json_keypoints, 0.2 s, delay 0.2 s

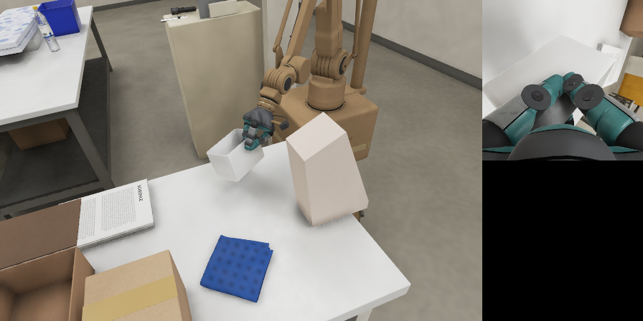R 309 -449 156, 37 -63 -69, -31 -78 54, 0, tips 0 -7 118, 9 5 119, -12 7 121. Camera 1043 -677 737, -74 20 -64, 33 94 -9
{"arm": {"points": [265.3, -373.9, 238.3, 312.5, -441.1, 150.2, 306.4, -456.7, 161.1], "thumb": [0.0, -6.8, 117.5], "index": [8.6, 4.9, 119.3], "middle": [-11.8, 6.8, 121.2]}}

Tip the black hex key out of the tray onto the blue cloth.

{"arm": {"points": [285.0, -423.1, 260.6, 348.0, -478.4, 173.8, 339.3, -498.4, 183.6], "thumb": [0.0, 8.6, 104.6], "index": [-11.2, -6.7, 99.7], "middle": [13.0, -7.1, 98.3]}}
